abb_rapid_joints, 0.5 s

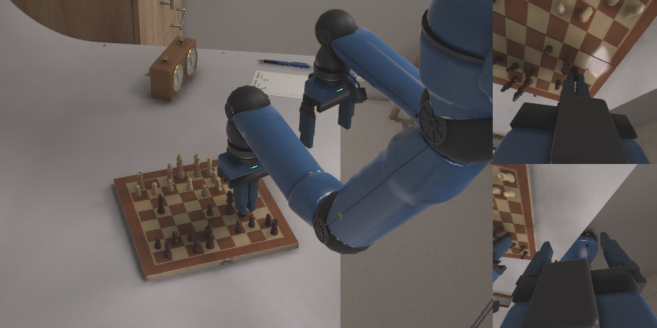R joints -13 29 83 0 -111 13, 583 -102 877, 0 0 -100, 0 -100 0, 94. L joints -12 26 73 0 -98 4, 580 106 798, 1 -1 -100, -15 -99 0, 8. Torso joints 657. Camera -325 885 1808, 60 -52 -61, -64 -77 2
T_ROB_R: MoveAbsJ [-12.7,28.7,82.6,0.0,-111.3,12.6], vmax, fine, tool0;
T_ROB_R: g_MoveTo 94.0;
T_ROB_L: MoveAbsJ [-12.3,25.7,72.9,0.3,-98.2,3.8], vmax, fine, tool0;
T_ROB_L: g_MoveTo 8.0;
Set_torso [656.6];

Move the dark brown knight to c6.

T_ROB_R: MoveAbsJ [-12.7,28.7,82.5,0.0,-111.2,12.6], vmax, fine, tool0;
T_ROB_L: MoveAbsJ [-12.2,27.1,81.5,0.3,-108.1,3.9], vmax, fine, tool0;
T_ROB_L: g_MoveTo 7.9;
